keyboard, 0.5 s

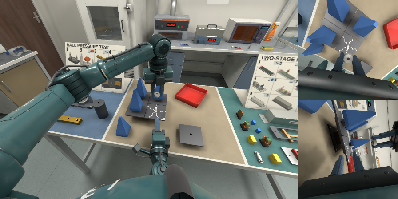R 35 451 333, 0 6 100, 1 -100 6, 28. L 34 343 417, 0 100 1, 99 0 17, 26. Base. Camera 516, 0 67 74, 100 0 0

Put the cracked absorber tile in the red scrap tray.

R> a1 f2 w5 L> x5
